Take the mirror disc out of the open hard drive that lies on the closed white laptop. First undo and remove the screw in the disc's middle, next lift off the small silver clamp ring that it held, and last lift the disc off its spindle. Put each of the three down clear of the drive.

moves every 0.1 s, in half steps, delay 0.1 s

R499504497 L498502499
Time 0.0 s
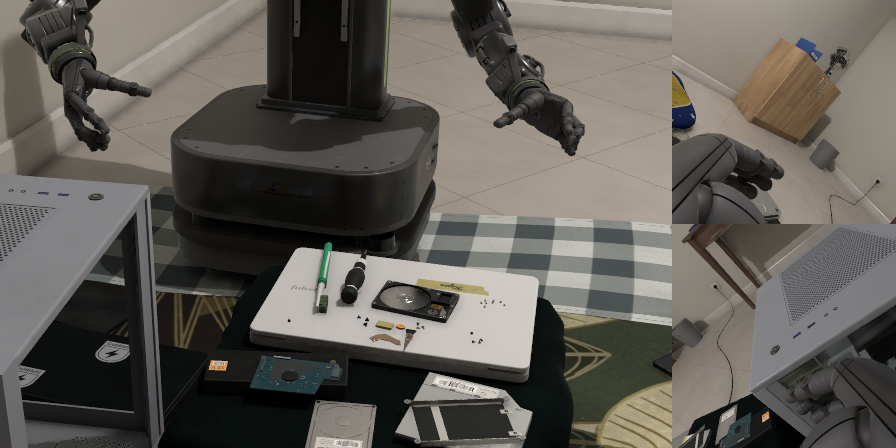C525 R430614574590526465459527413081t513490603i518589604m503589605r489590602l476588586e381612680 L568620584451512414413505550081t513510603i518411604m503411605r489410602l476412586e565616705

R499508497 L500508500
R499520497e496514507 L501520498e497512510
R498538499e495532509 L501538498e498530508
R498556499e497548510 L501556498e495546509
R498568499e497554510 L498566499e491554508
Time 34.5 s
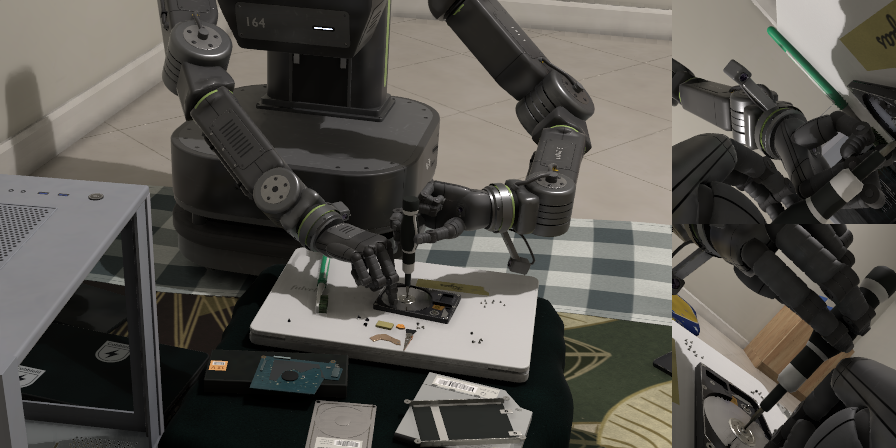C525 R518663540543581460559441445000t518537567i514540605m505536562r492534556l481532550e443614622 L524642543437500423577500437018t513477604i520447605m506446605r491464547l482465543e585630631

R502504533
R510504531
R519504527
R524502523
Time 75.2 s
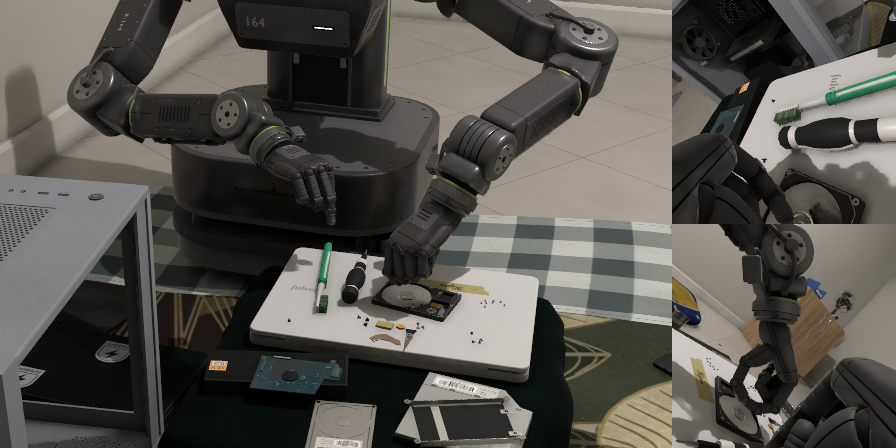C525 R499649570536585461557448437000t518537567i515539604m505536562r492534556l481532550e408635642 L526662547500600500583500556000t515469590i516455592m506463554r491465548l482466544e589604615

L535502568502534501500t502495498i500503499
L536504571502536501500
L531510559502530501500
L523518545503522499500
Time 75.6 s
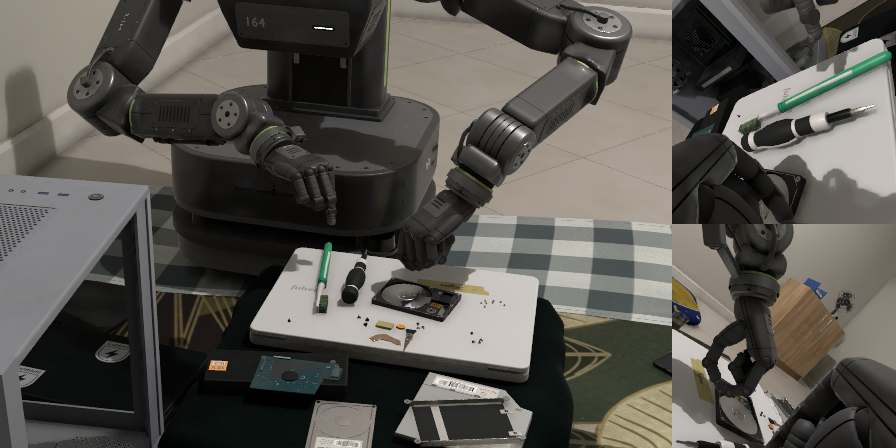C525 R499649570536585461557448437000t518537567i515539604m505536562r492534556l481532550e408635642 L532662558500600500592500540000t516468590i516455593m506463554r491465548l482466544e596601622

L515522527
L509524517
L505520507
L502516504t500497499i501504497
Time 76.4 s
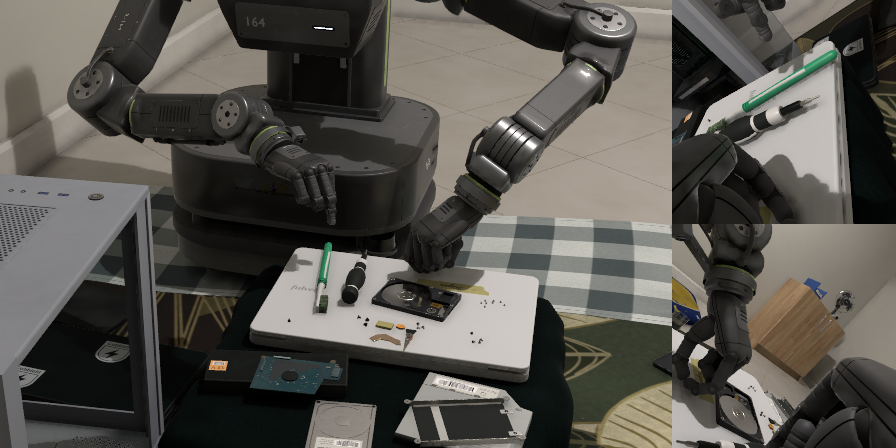C525 R499649570536585461557448437000t518537567i515539604m505536562r492534556l481532550e408635642 L534666562500600500594500535000t516468590i516455592m506463554r491465548l482466544e597602624

hold
Lt499498499i500503498
Lt500499500i500501500
Lt500501500i500499500
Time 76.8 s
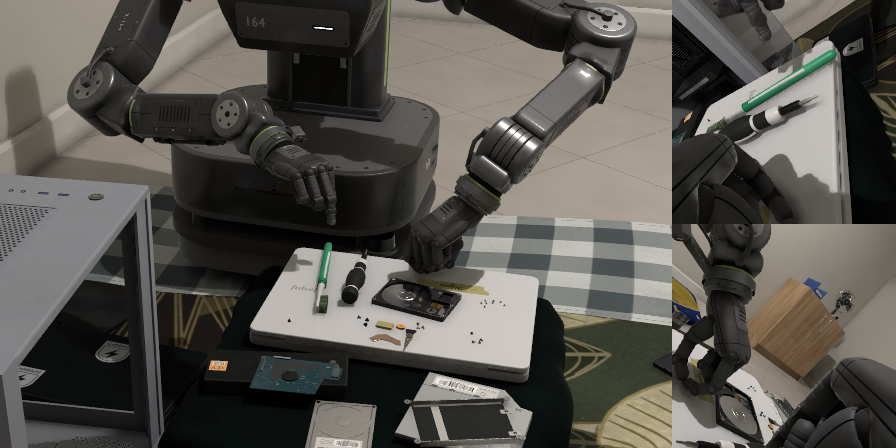C525 R499649570536585461557448437000t518537567i515539604m505536562r492534556l481532550e408635642 L534666562500600500594500535000t516468590i516455592m506463554r491465548l482466544e597602624

Lt500502500i500498500
Lt500503500i500497500
Lt499507500i499492500m500501503r500501502l500501502
Lt499511501i499488499m500500505r500502503l500501503
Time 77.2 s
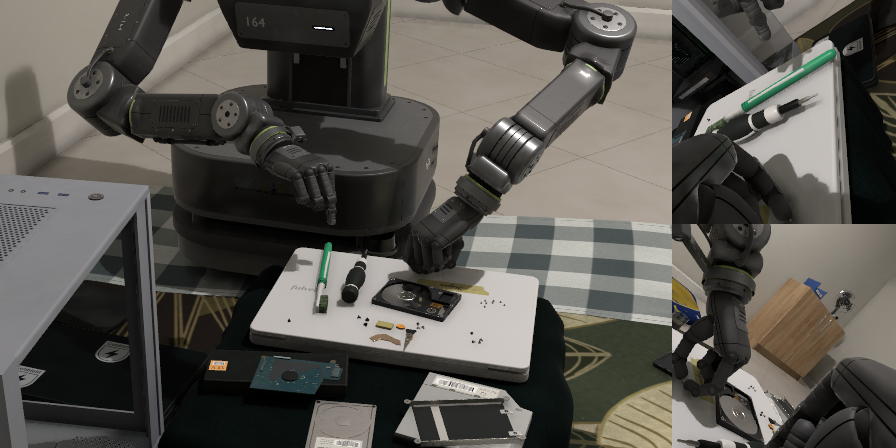C525 R499649570536585461557448437000t518537567i515539604m505536562r492534556l481532550e408635642 L534666562500600500594500535002t516471590i515451592m506463555r492465549l482466544e597602624

Lt499509501i499490499m500501506r500502503
Lt499505500m500500505r500502503
Lr500500502l500500501
L499500497r500500502l500500501
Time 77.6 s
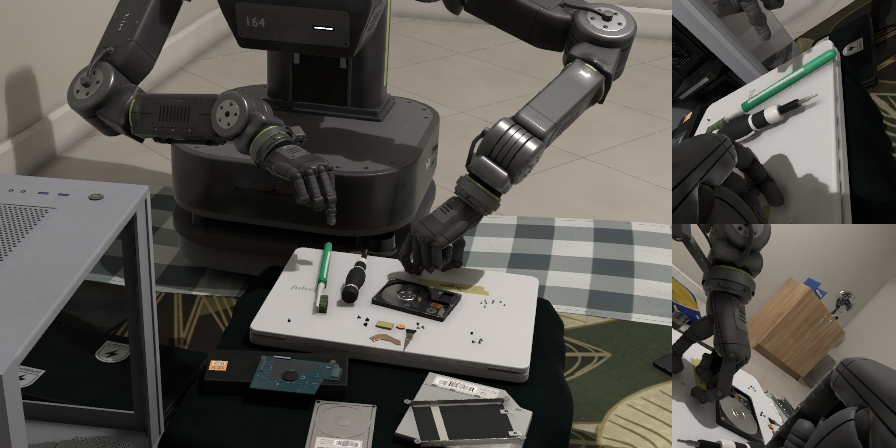C525 R499649570536585461557448437000t518537567i515539604m505536562r492534556l481532550e408635642 L534666562500600500594500535015t514480591i514441591m506464562r492467553l482467547e597602624

L499498497l500500501
L499490497r500500502l500500501
L497478494l500500501
L490470481r500499501l500500501
L478474458
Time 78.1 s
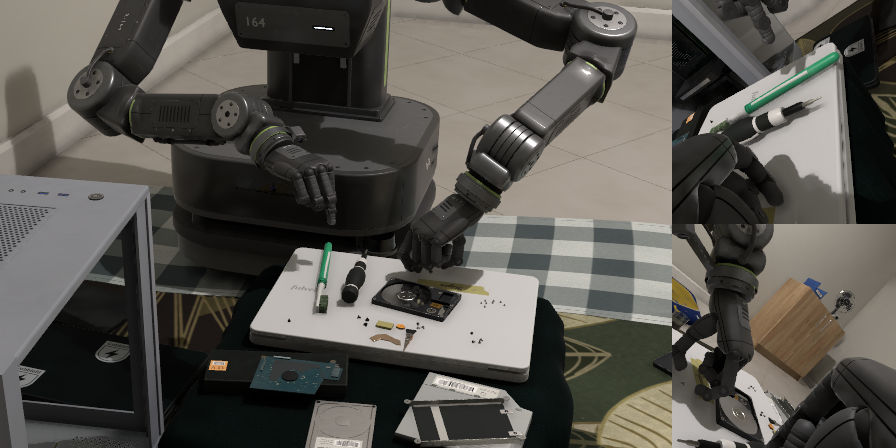C525 R499649570536585461557448437000t518537567i515539604m505536562r492534556l481532550e408635642 L534664561500600500594500535015t514480591i514441591m506464562r492467555l482467548e597601623

L468486436l501500501
L460496420498500499500
L459504419
L465512432498500499500
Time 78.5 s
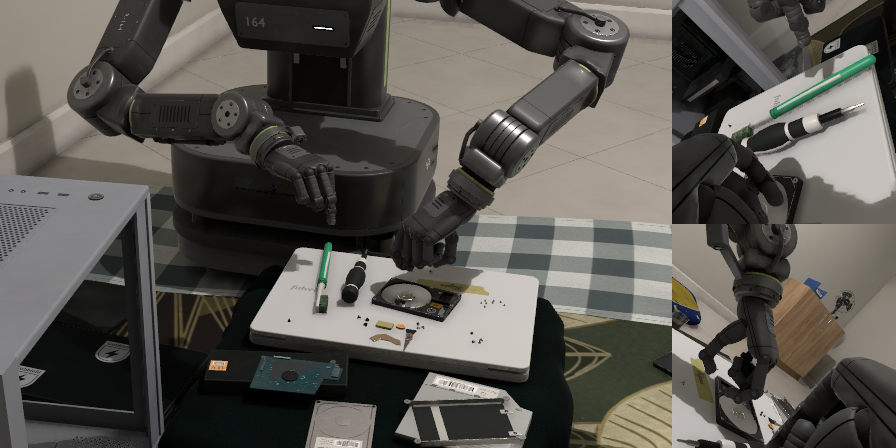C525 R499649570535585462557448437000t518537567i515539604m505536562r492534556l481532550e408635642 L529661552500600501594500535015t514480591i514441591m506464562r492466555l482467549e589605615

L475518451
L486526471l500501501
L495526485
hold
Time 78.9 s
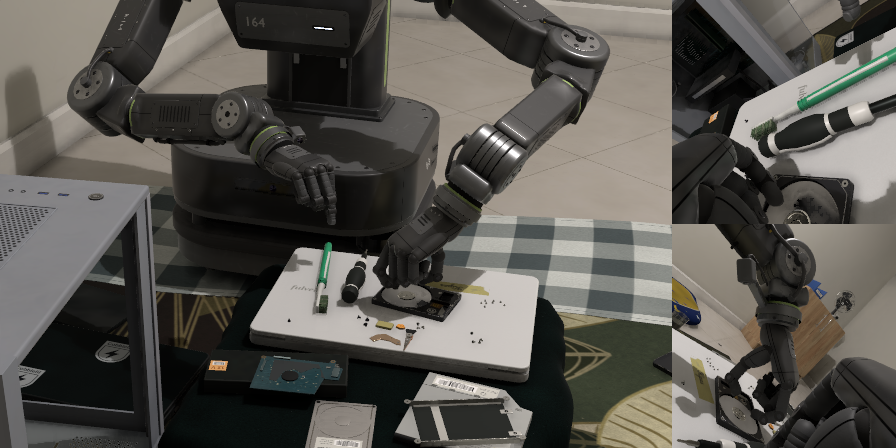C525 R499649570535585461557448437000t518537567i515539604m505536562r492534556l481532550e408635642 L525663544500600500594500535015t514480591i514441591m506464562r492466555l482467550e583608611

L499512497
hold
hold
hold
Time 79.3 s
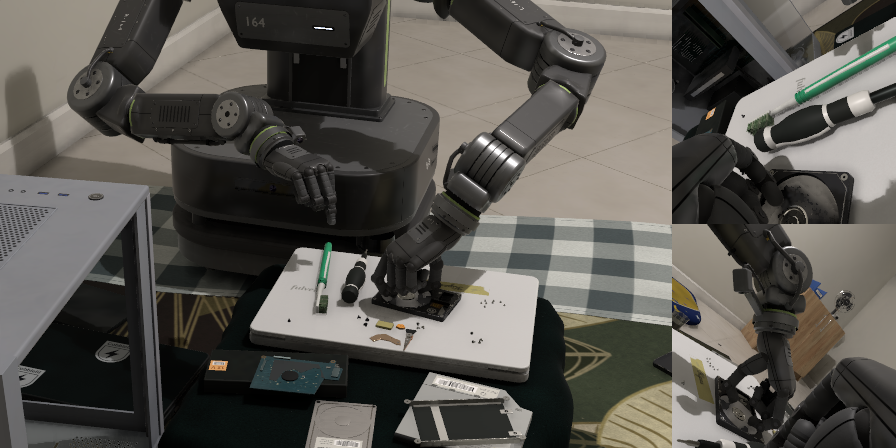C525 R499649570536585461557448437000t518537567i515539604m505536562r492534556l481532550e408635642 L525665544500600500594500535015t514480591i514441591m506464562r492466555l482468550e583608611

hold
L498504499
hold
L498506499
L498508499
hold
L499508497
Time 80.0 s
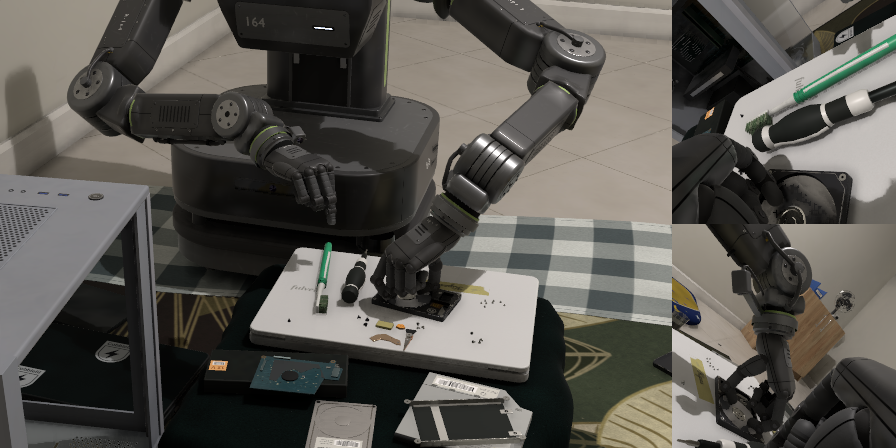C525 R499649570536585461557448437000t518537567i515539604m505536562r492534556l481532550e408635642 L525666544500600500594500535015t514480590i515441591m506464562r492466555l482468550e583609611

L501510498
Li499500501
L500504500
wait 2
Lt499500500i499499501
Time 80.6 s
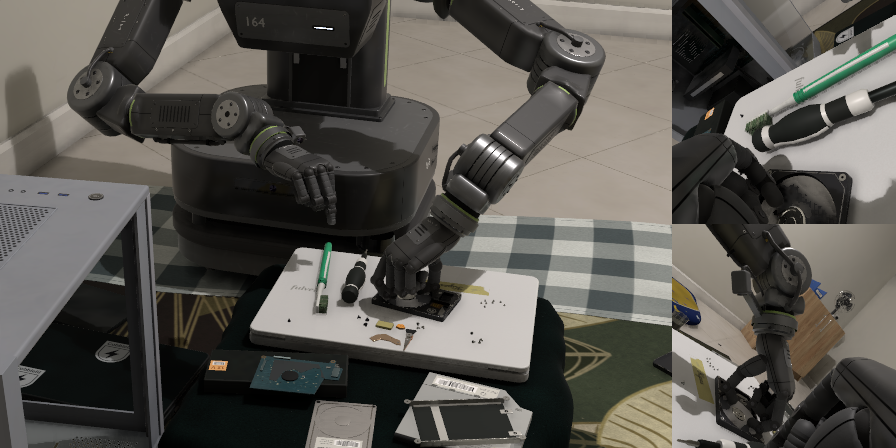C525 R499649570536585461557448437000t518537567i515539604m505536562r492534556l481532550e408635642 L525666544500600500594500535015t514480590i514442591m506464562r492466555l482468550e583609611

L499504497
hold
Lt501497500i500503501
L501504498t501495500i500504501
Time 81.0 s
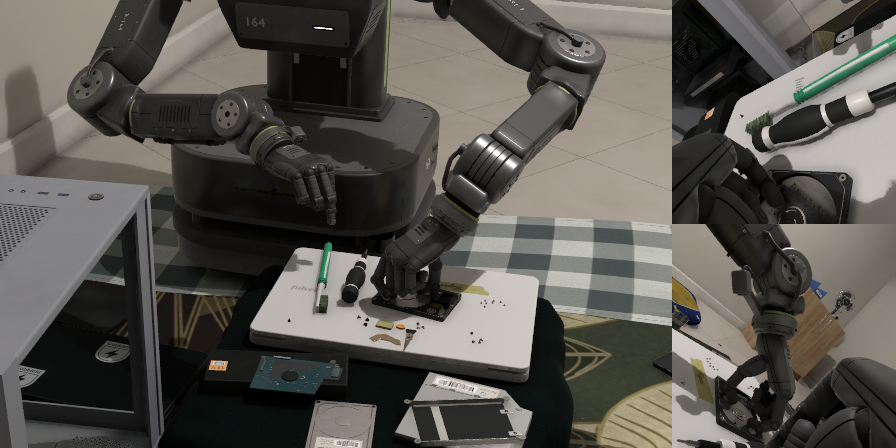C525 R499649570536585461557448437000t518537567i515539604m505536562r492534556l481532550e408635642 L524666544500600500594500535015t513480590i514442591m506464562r492466555l482468550e583609611

Li501505500
Li501505500
Lt500502500i500501500
Lt500499499i500503499m500500499r500500499l500499499
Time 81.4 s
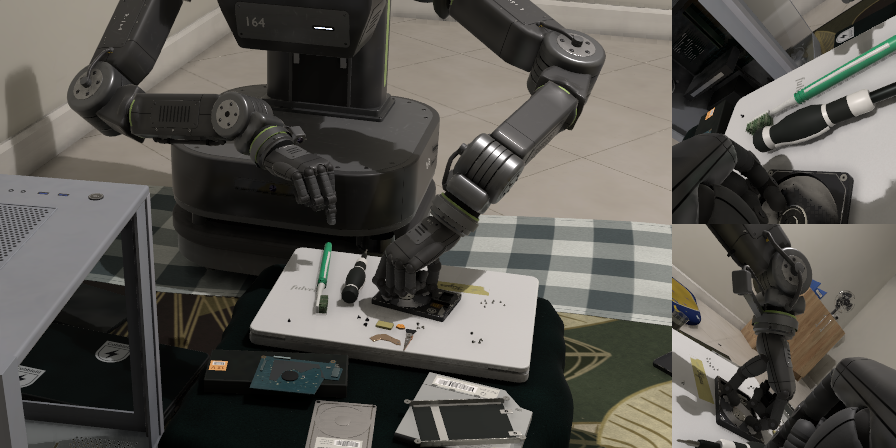C525 R499649570536585461557448437000t518537567i515539604m505536562r492534556l481532550e408635642 L525665544500600500594500535010t514477591i515446592m506464562r492466555l482468550e583609611

Lt500497498i500504498m500500497r500500497l501500498
Li501505498l501500498
Lt501496498m500500497l501500498
Lm500500497r500500498l500500498
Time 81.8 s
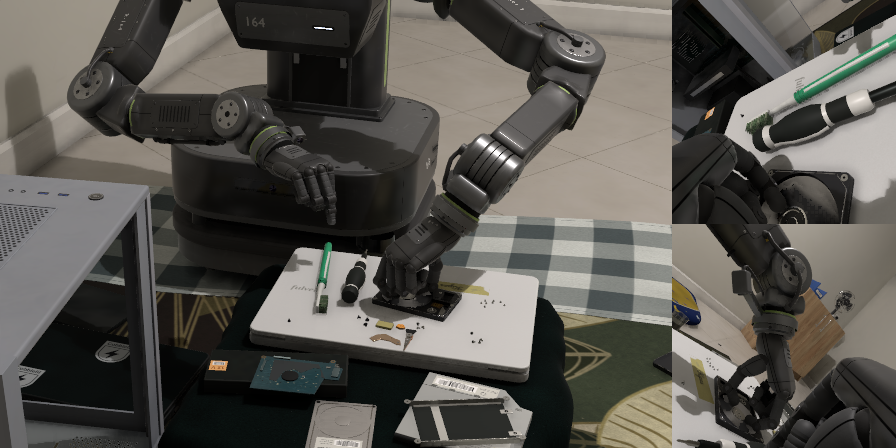C525 R499649570536585461557448437000t518537567i515539604m505536562r492534556l481532550e408635642 L525665544500600500594500535010t514477591i515446591m506463559r492466553l483467548e583609611

Lr500500498l500500498
Lm500500497r500500498l500500498
hold
Lm500499498r500499498l500499498
L498502499
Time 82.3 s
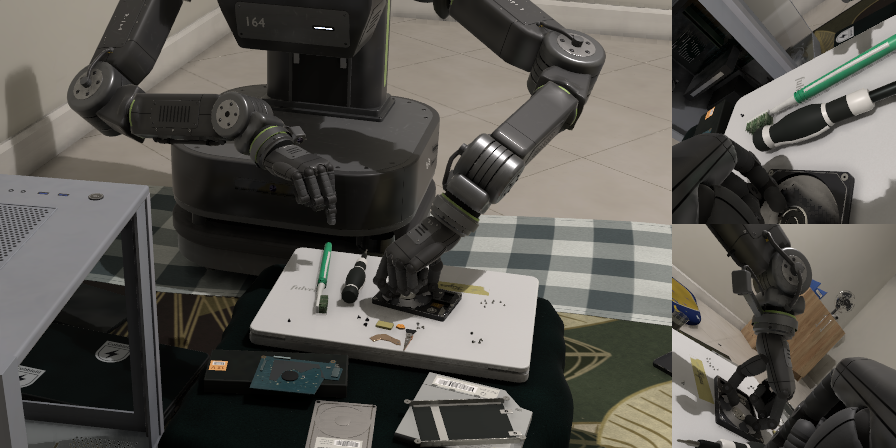C525 R499649570536585461557448437000t518537567i515539604m505536562r492534556l481532550e408635642 L525665544500600500594500535010t515477591i515446591m506463555r492466550l482467545e583609611

L498500499
L498496499
L501492498r500499499l500499499
L501488498
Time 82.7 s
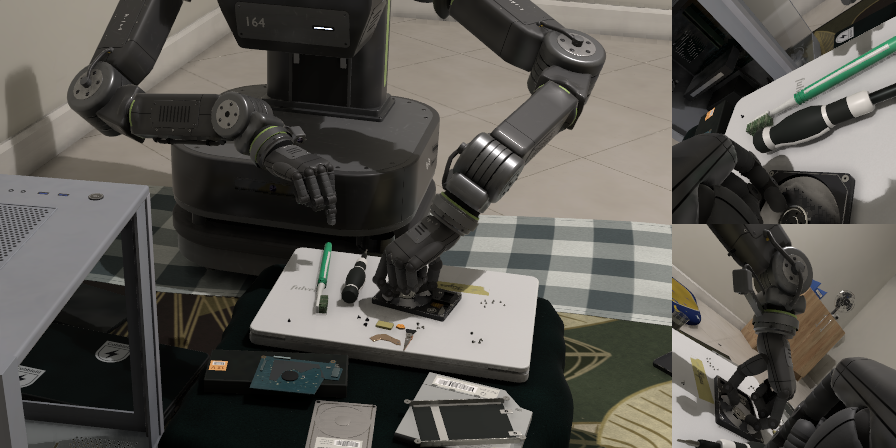C525 R499649570536585461557448437000t518537567i515539604m505536562r492534556l481532550e408635642 L525665544500600500594500535010t515477590i515446592m506462554r492465549l482466544e583608611

L501488498
L498492499
hold
hold
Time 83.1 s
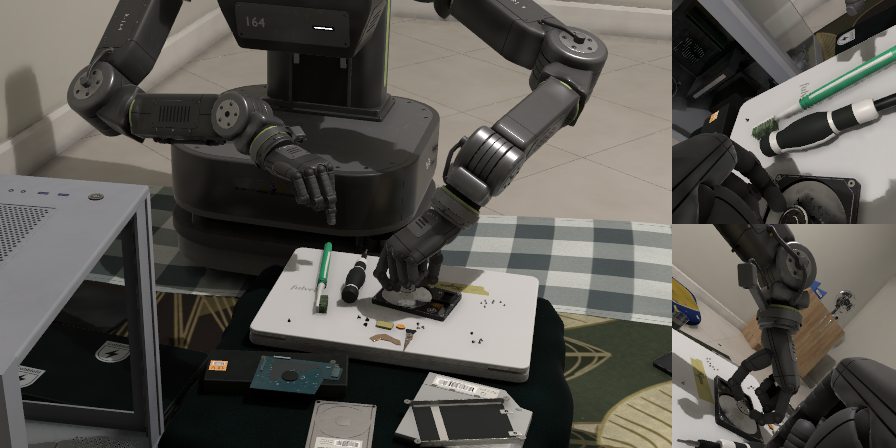C525 R499649570536585461557448437000t518537567i515539604m505536562r492534556l481532550e408635642 L525663544500600500594500535010t515477590i515446592m506462554r492465548l482465543e584608611

hold
L511496509t499497499
L526490519
L548490537
L562496549502500501500
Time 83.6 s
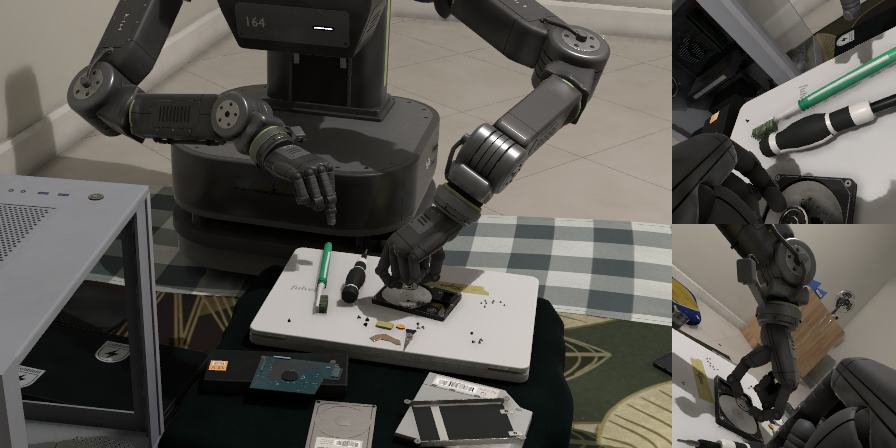C525 R499649570536585461557448437000t518537567i515539604m505536562r492534556l481532550e408635642 L527662546500600500594500535010t514477591i515446592m506462554r492465548l482465543e587606614

L573502558
L577506560
L567512552
L552518541
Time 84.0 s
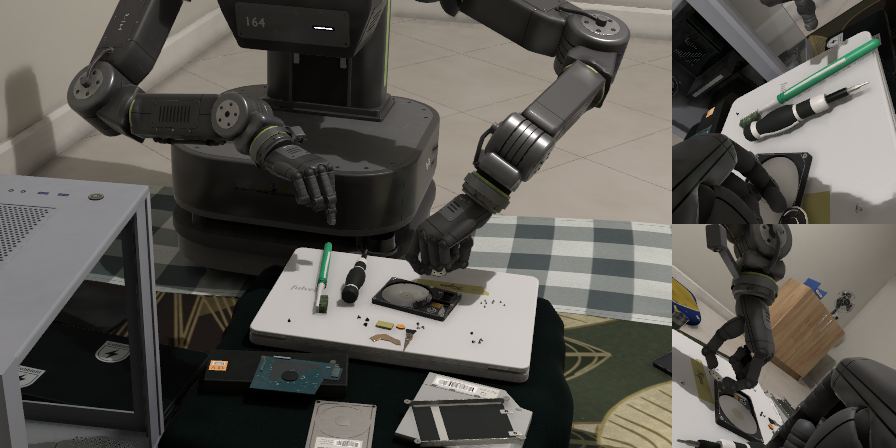C525 R499649570536585461557448437000t518537567i515539604m505536562r492534556l481532550e408635642 L538661555500600500594500535010t514477591i515446592m506462554r492465548l482465543e597601623

L534524526
L521526516
L511524509
L505518503
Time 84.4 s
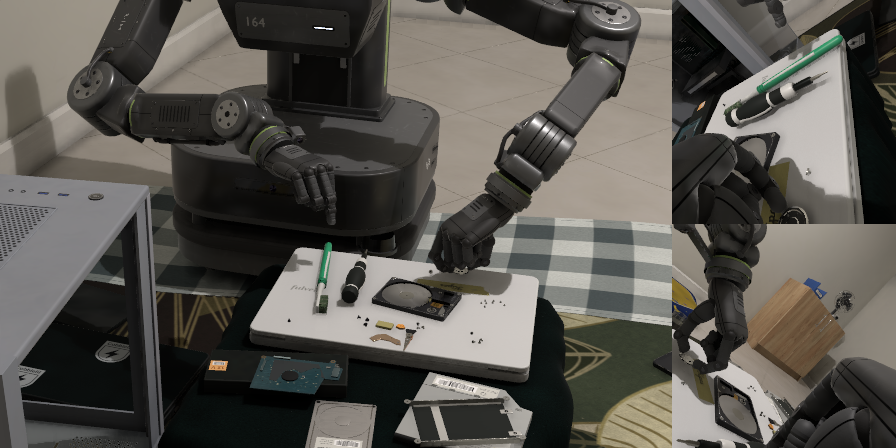C525 R499649570536585461557448437000t518537567i515539604m505536562r492534556l481532550e408635642 L544665559500600500594500535010t514477591i515446592m506462554r492465548l482465543e599600626

L502514501
hold
hold
hold
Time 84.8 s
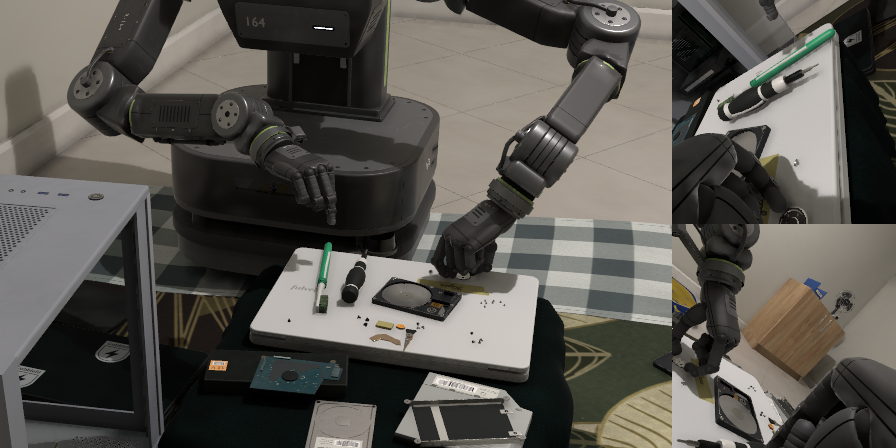C525 R499649570536585461557448437000t518537567i515539604m505536562r492534556l481532550e408635642 L545666560500600500594500535010t514477591i515446592m506462554r492465548l482465543e599601626

L499504497
hold
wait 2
Lt500498499i501503499
Lt499500500i500501500
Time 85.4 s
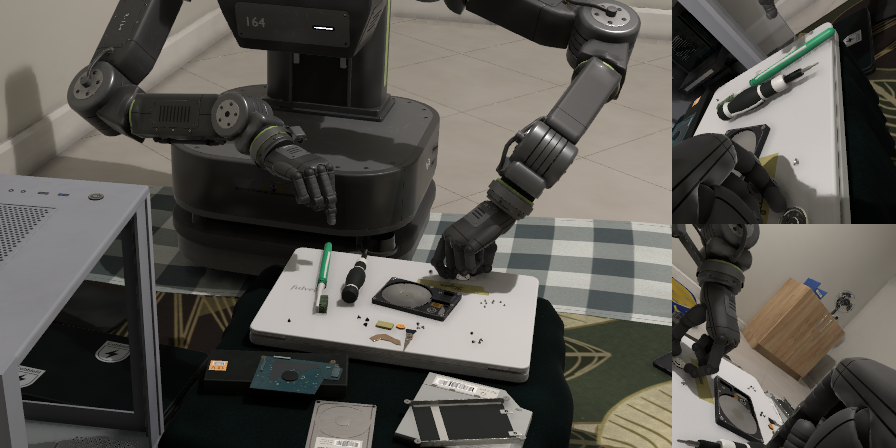C525 R499649570536585461557448437000t518537567i515539604m505536562r492534556l481532550e408635642 L545666560500600500594500535010t514477591i515446592m506462554r492465548l482465543e599601626

Lt500501500i500499500
Lt500502500i500498500
Lt500503500i500497500
Lt499504500i499496500
Li499495500m500500501r500500501l500500501
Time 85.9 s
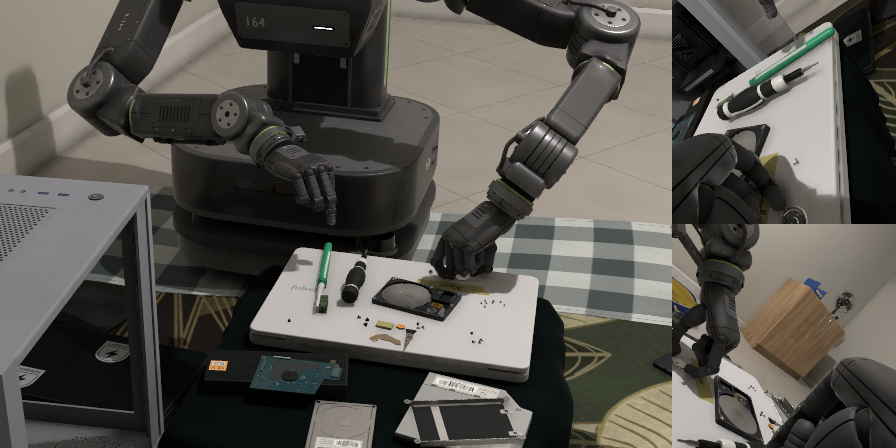C525 R499649570536585461557448437000t518537567i515539604m505536562r492534556l481532550e408635642 L545667560500600500594500535014t514480591i515444591m506462554r492465548l482465543e599601626

Lt500501500i499495500
Lm500500502
Lr500501501
L500500500m500501502l500500501
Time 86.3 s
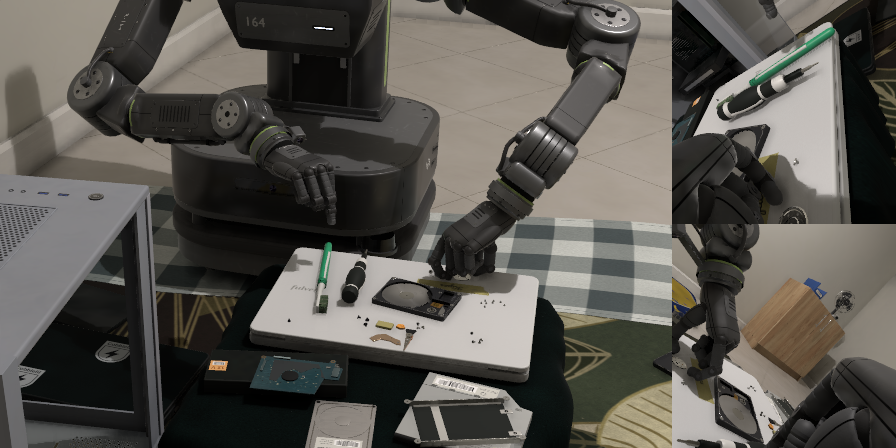C525 R499649570536585461557448437000t518537567i515539604m505536562r492534556l481532550e408635642 L544667560500600500594500535018t514481591i514439591m506462556r492465549l482465544e599601626

L500496500r500500502
L499486497i500501500r500500502l500501502
L498474492500502500500m500500503r500501502l501501502
R507506495 L491470483500510500500m500500504r500501503l500501502
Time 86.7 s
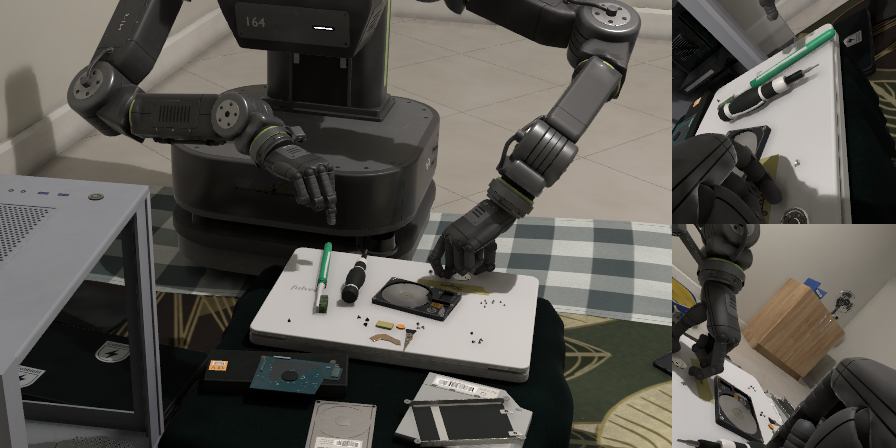C525 R499649570536585461557448437000t518537567i515539604m505536562r492534556l481532550e408635642 L545665560500600500594500535017t514481591i514439591m506463557r492465551l482466546e599600626

R523510488498502499500 L481476473499524502500
R544516475496502495500 L471488465501536503500m500500502l500500501
R565522463492504493500e582528501 L467498461500544504500r500500502l501501503
R579528455492504493500e617544516 L464502459500548504500m500500501
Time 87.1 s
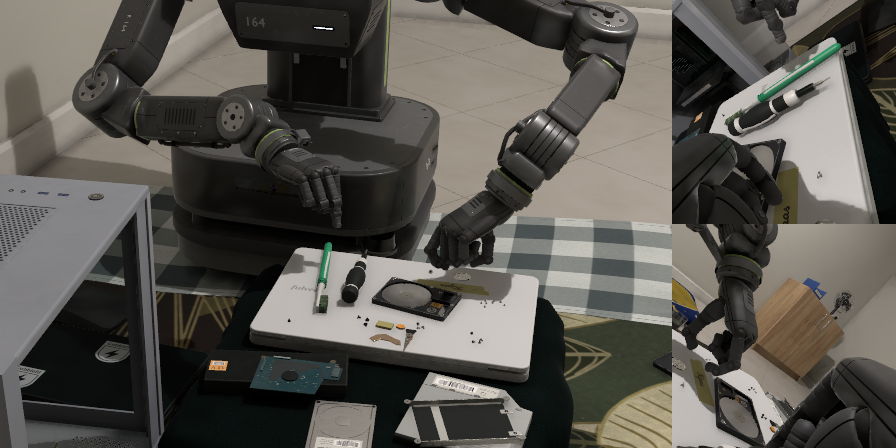C525 R502650568536585461557447437000t518537567i515539604m505536562r492534556l481532550e411635641 L542661556499600500597501525017t514481591i514440591m506464561r492466554l482467548e596602623

R584534453492506493500e639550531 L464502459500550504500l500500501
R574540455494504494500e631538529 L464504459500550504500
R558546462e599518517 L464504459500548504500e432504438
R541546468e565500503 L464504459500548504500l500500501e426492435
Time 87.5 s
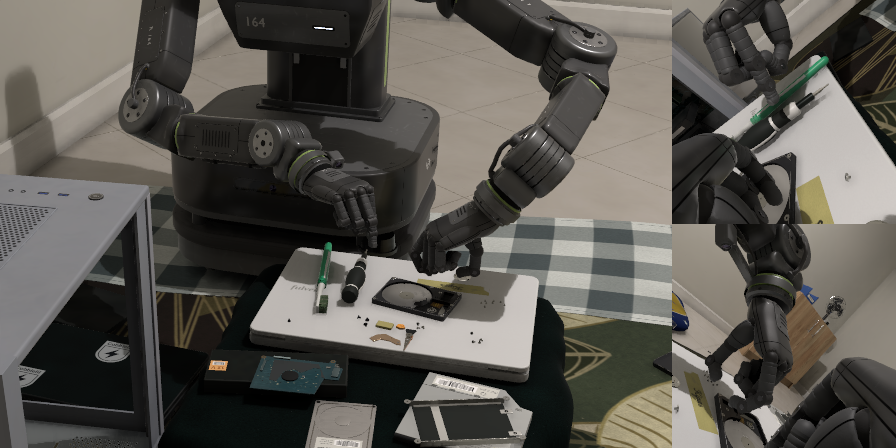C525 R515655560538581456553442438000t518537567i515539604m505536562r492534556l481532550e434642643 L536661549496600501600504495017t514481591i514440591m506464562r492466555l482467549e583608610

R527540476e540494495 L461504459501548503500e420472431
R517530482e524494495 L464504461499546502500e420456431
R509522489e513498498 L470506467499538502500e423442438
Re506500501 L482510471497528501500e439446454
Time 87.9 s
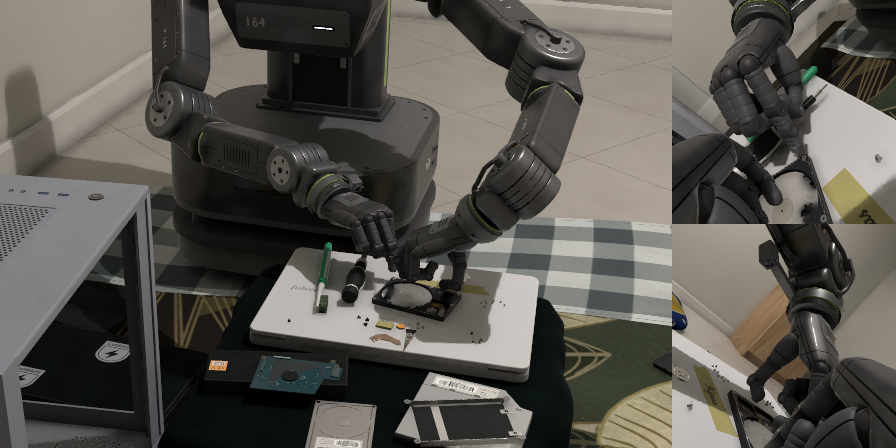C525 R520661556538581456553441438000t518537567i515539604m505536562r492534556l481532550e439640642 L530662544493600503595507469017t514481591i514440591m506464562r492466555l482467550e568603599

R501510498 L493516480e462464474
R501508498 L499520486e482482487
hold
hold
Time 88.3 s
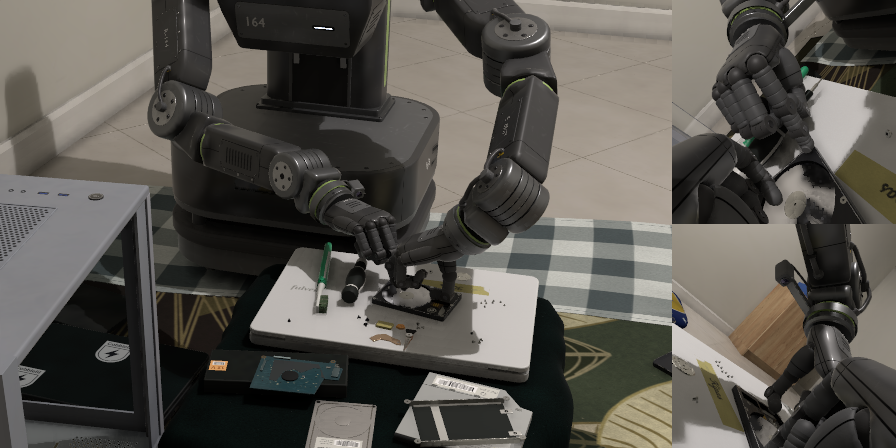C525 R520662556538581456553441439000t518537567i515539604m505536562r492534556l481532550e440640642 L528664541493600503591507460017t514481591i514440591m506464562r492466555l482467550e560600595

Ri500501500
hold
Ri500502501
Ri500501500
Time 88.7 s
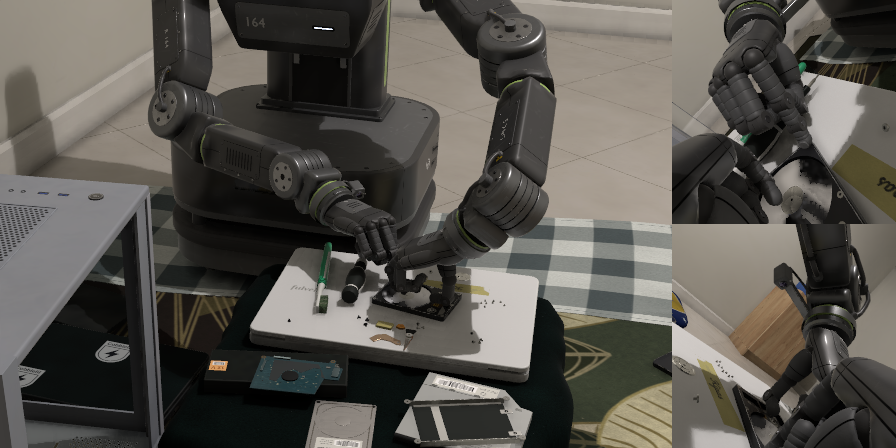C525 R520662555538581455553441439000t518537567i515539604m505536562r492534556l481532550e440640642 L528664541493600502591507460017t514481591i514440591m506464562r492466555l482467550e560600595

Ri499502501
Ri499503501
Ri499503501
hold
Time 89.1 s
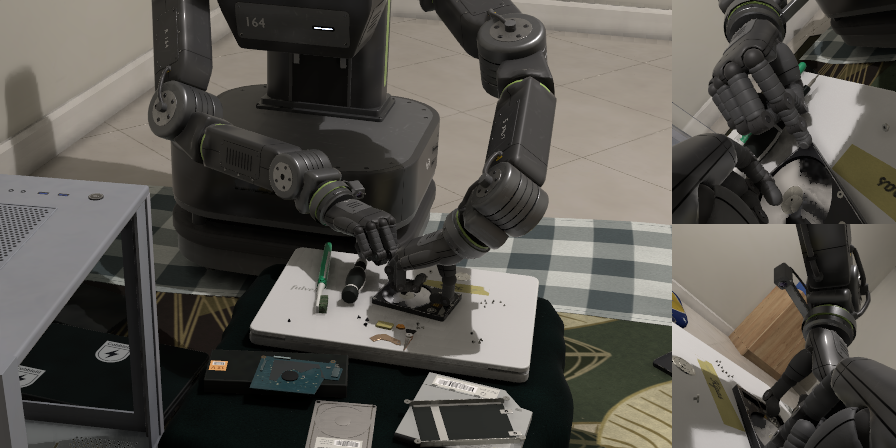C525 R520662555538581456553441438000t518537567i514540605m505536562r492534556l481532550e440640642 L528664541493600502591507460017t514481591i514440591m506464562r492466555l482467550e560600595

L500506496
L499508495
L499510495
Ri500499500 L499510495
hold
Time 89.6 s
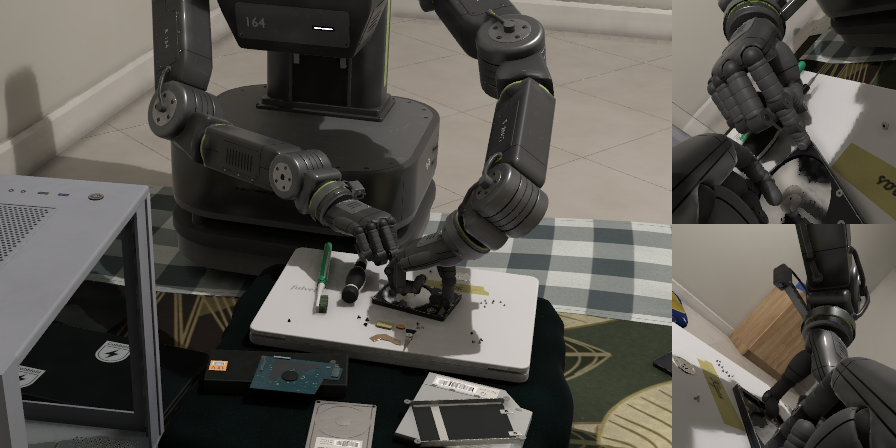C525 R520662555538581456553441438000t518537567i514542605m505536562r492534556l481532550e440640642 L528665541493600502591507460017t514481591i514440591m506464562r492466555l482467550e559600595

L498506496
Ri500499500 L497504498
L497504498
L497504498
